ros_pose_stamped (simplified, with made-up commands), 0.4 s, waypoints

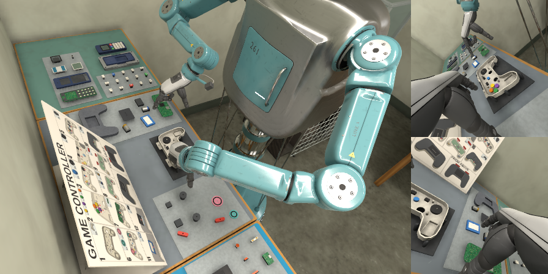R 329 -161 68, 0 1 -100, 95 -31 0, 72, tips 15 -12 123, 15 105 124, 6 44 74. L 429 95 74, 0 0 -100, -3 100 0, 71, tips 16 12 123, 16 -106 124, 6 -43 74. Base. Camera 687 462 756, -44 -49 -76, -84 52 15
right_pose: {position: {x: 0.3293, y: -0.1610, z: 0.0684}, orientation: {x: -0.810, y: -0.587, z: -0.003, w: 0.002}}
right_gripper: {position: 0.0720}
right_thumb: {thumb_x: 0.0152, thumb_y: -0.0123, thumb_z: 0.1230}
right_index: {index_x: 0.0151, index_y: 0.1055, index_z: 0.1237}
right_middle: {middle_x: 0.0061, middle_y: 0.0439, middle_z: 0.0745}
left_pose: {position: {x: 0.4287, y: 0.0954, z: 0.0737}, orientation: {x: 0.016, y: -1.000, z: 0.001, w: 0.000}}
left_gripper: {position: 0.0714}
left_thumb: {thumb_x: 0.0156, thumb_y: 0.0116, thumb_z: 0.1232}
left_index: {index_x: 0.0156, index_y: -0.1062, index_z: 0.1235}
left_middle: {middle_x: 0.0063, middle_y: -0.0435, middle_z: 0.0743}
base: {forward: 0.0000, left: 0.0000, turn_left: 0.000}

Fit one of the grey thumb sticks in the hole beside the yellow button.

right_pose: {position: {x: 0.3294, y: -0.1611, z: 0.0686}, orientation: {x: -0.810, y: -0.587, z: -0.003, w: 0.002}}
right_thumb: {thumb_x: 0.0150, thumb_y: -0.0119, thumb_z: 0.1231}
right_index: {index_x: 0.0150, index_y: 0.1057, index_z: 0.1242}
right_middle: {middle_x: 0.0061, middle_y: 0.0439, middle_z: 0.0744}
left_pose: {position: {x: 0.4472, y: 0.1331, z: 0.0567}, orientation: {x: 0.036, y: -0.999, z: 0.001, w: 0.000}}
left_gripper: {position: 0.0433}
left_thumb: {thumb_x: 0.0151, thumb_y: -0.0065, thumb_z: 0.1195}
left_index: {index_x: 0.0148, index_y: -0.0835, index_z: 0.1154}
left_middle: {middle_x: 0.0063, middle_y: -0.0435, middle_z: 0.0745}
base: {forward: -0.0002, left: 0.0002, turn_left: 0.000}
